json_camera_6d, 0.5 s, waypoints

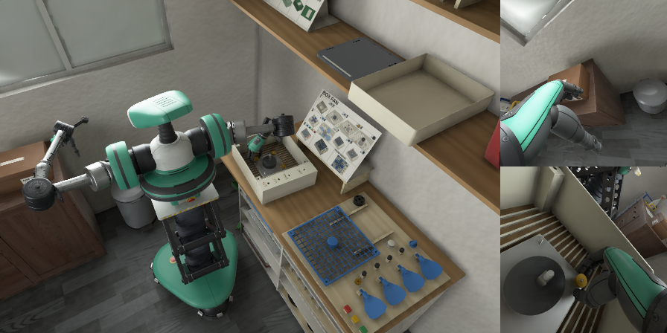R 34 -47 2006, -1 65 76, -78 47 -42, 30, tips 14 24 124, 24 69 125, 6 69 125, -10 40 61, -22 40 56. L -843 -83 1661, 0 67 74, 78 47 -42, 96, tips 15 12 123, 21 -106 124, 4 -106 125, -13 -107 122, -28 -104 102. Base. Camera 2271, -1 -67 -74
{"right": {"position": [0.034, -0.047, 2.006], "rotation": [0.631, 0.589, -0.505, -0.776, 0.475, -0.415], "gripper": 0.030, "thumb": [0.014, 0.024, 0.124], "index": [0.024, 0.069, 0.125], "middle": [0.006, 0.069, 0.125], "ring": [-0.010, 0.040, 0.061], "little": [-0.022, 0.040, 0.056]}, "left": {"position": [-0.843, -0.083, 1.661], "rotation": [0.631, -0.578, 0.517, 0.775, 0.469, -0.423], "gripper": 0.096, "thumb": [0.015, 0.012, 0.123], "index": [0.021, -0.106, 0.124], "middle": [0.004, -0.106, 0.125], "ring": [-0.013, -0.107, 0.122], "little": [-0.028, -0.104, 0.102]}, "base": [0.000, 0.000, 0.000]}

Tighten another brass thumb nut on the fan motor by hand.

{"right": {"position": [0.034, -0.044, 2.009], "rotation": [1.000, -0.006, 0.005, 0.008, 0.750, -0.662], "gripper": 0.031, "thumb": [0.015, 0.024, 0.124], "index": [0.024, 0.069, 0.125], "middle": [0.006, 0.069, 0.125], "ring": [-0.010, 0.040, 0.065], "little": [-0.021, 0.040, 0.059]}, "left": {"position": [-0.843, -0.083, 1.661], "rotation": [0.631, -0.578, 0.517, 0.775, 0.469, -0.423], "gripper": 0.096, "thumb": [0.015, 0.012, 0.123], "index": [0.021, -0.106, 0.124], "middle": [0.004, -0.106, 0.125], "ring": [-0.013, -0.107, 0.122], "little": [-0.028, -0.104, 0.102]}, "base": [0.000, 0.000, 0.000]}
